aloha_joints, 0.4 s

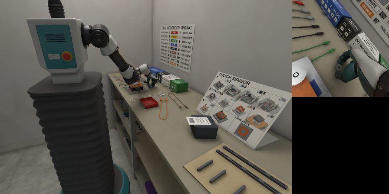R joints 18 29 66 2 -58 47, 488 -548 19, 0 0 -100, 64 -77 0, 32, tips 15 24 124, 23 70 125, 6 70 126, -10 40 66, -21 39 59. Torso joints 458. Base. Camera -892 -301 534, 90 -13 -41, -15 -99 -1
[0.307, 0.514, 1.150, 0.029, -1.020, 0.816, 0.33, 0.015, 0.024, 0.124, 0.023, 0.070, 0.125, 0.006, 0.070, 0.126, -0.010, 0.040, 0.066, -0.021, 0.039, 0.059, 0.458, 0.000, 0.000, 0.000]

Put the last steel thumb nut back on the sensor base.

[0.308, 0.512, 1.144, 0.026, -1.016, 0.817, 0.23, 0.015, 0.029, 0.124, 0.023, 0.065, 0.125, 0.006, 0.064, 0.126, -0.010, 0.040, 0.066, -0.021, 0.039, 0.059, 0.458, 0.000, 0.000, 0.000]
